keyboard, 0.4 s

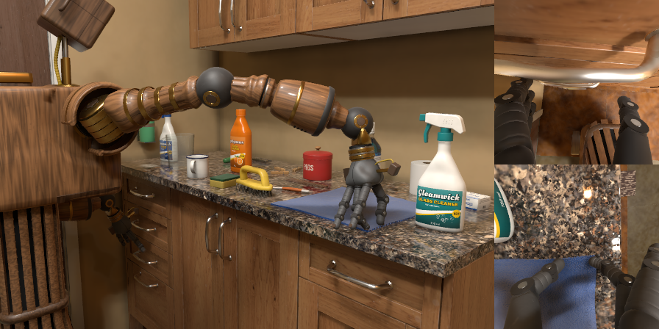R 294 298 967, 15 97 -18, -78 1 -63, 37, tips 0 -28 145, 23 103 129, 0 27 146, -23 103 129. L -479 634 1732, 37 88 31, 64 0 -77, 126, tips 0 76 145, 23 -74 147, 0 -74 147, -23 -74 147. Camera 1227, 0 17 99, 100 0 0

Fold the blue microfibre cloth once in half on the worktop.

R> d2 w2 x9 thumb 0 6 0 middle 0 -4 -1
